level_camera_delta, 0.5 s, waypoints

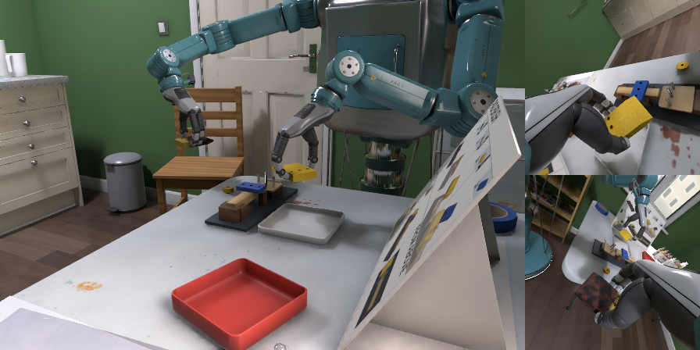R -197 246 1112, 0 100 1, 61 1 -80, 51, tips 16 13 125, 21 78 125, 4 78 125. L 66 254 840, 0 100 0, 88 0 48, 51, tips 15 -13 124, 21 -79 126, 4 -80 125. Base. Camera 1098, -1 30 95, 100 2 0

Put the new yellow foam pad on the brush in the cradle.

R500500500500500500485t499519497i500489498m500492498 L483494532500538500485t500483498i499510499m500506499
